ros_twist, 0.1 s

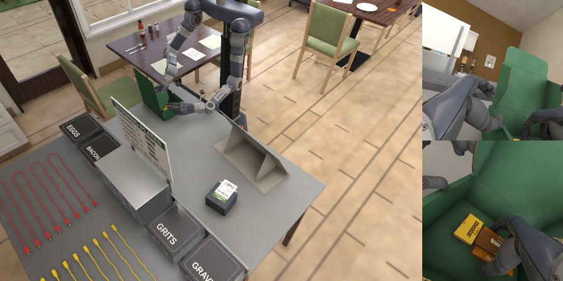R 568 -18 799, 1 0 -100, 100 -6 1, 79, tips 15 -1 124, 24 94 125, 7 94 125, -10 40 66, -21 39 60. L 595 129 890, 44 -86 -25, -77 -22 -60, 45, tips 15 -18 122, 24 -77 126, 7 -77 126, -10 -40 66, -21 -39 60. Base. Camera 1352 1228 2035, -47 -47 -75, -71 71 0

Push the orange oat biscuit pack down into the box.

right_twist: {linear: {x: -0.002, y: 0.002, z: 0.098}, angular: {x: 0.00, y: 0.00, z: 0.00}}
right_gripper: {position: 0.080}
right_thumb: {thumb_x: 0.000, thumb_y: 0.000, thumb_z: 0.000}
right_index: {index_x: 0.000, index_y: 0.000, index_z: 0.000}
right_middle: {middle_x: 0.000, middle_y: 0.000, middle_z: 0.000}
right_ring: {ring_x: 0.000, ring_y: 0.000, ring_z: 0.000}
right_little: {little_x: 0.000, little_y: 0.000, little_z: 0.000}
left_twist: {linear: {x: 0.000, y: 0.000, z: 0.000}, angular: {x: 0.00, y: 0.00, z: 0.00}}
left_gripper: {position: 0.053}
left_thumb: {thumb_x: 0.000, thumb_y: 0.000, thumb_z: 0.000}
left_index: {index_x: 0.000, index_y: 0.000, index_z: 0.000}
left_middle: {middle_x: 0.000, middle_y: 0.000, middle_z: 0.000}
left_ring: {ring_x: 0.000, ring_y: 0.000, ring_z: 0.000}
left_little: {little_x: 0.000, little_y: 0.000, little_z: 0.000}
cmd_vel: {linear: {x: 0.000, y: 0.000}, angular: {z: 0.00}}
